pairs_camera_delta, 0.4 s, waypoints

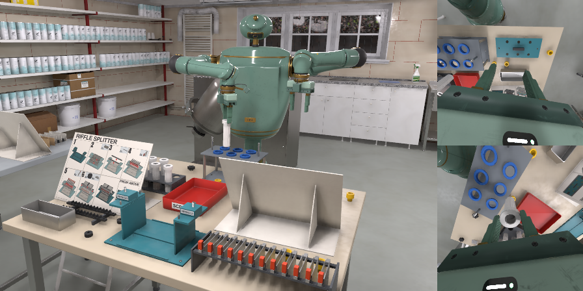R 39 -117 1674, -1 96 27, 33 26 -91, 41. L 357 -164 1649, -1 96 27, 79 17 -59, 58. Base. Camera 663, 1 -96 -27

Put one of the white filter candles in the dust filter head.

R: position x=+66 y=+5 z=+9 rotation rx=-0.1 ry=+0.1 rz=-0.2 grip=-5 | L: position x=+0 y=+0 z=-1
